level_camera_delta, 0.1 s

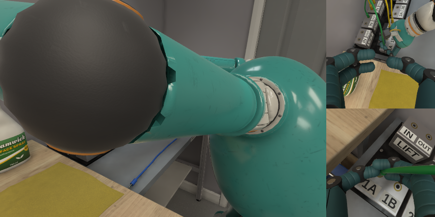R -291 352 589, -72 69 11, -12 -28 95, 0, tips 0 -9 128, 12 -3 128, -12 13 132. L -274 166 482, -3 70 72, 94 27 -22, 16, tips 0 17 130, 12 -16 131, -12 -16 131. Base. Camera 1262, 1 33 94, 100 -3 0

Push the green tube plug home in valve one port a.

R501516502500500499500t500518486i500491493m500479488 L499500501500500500499t500500500i500500500m500500500 B500500500
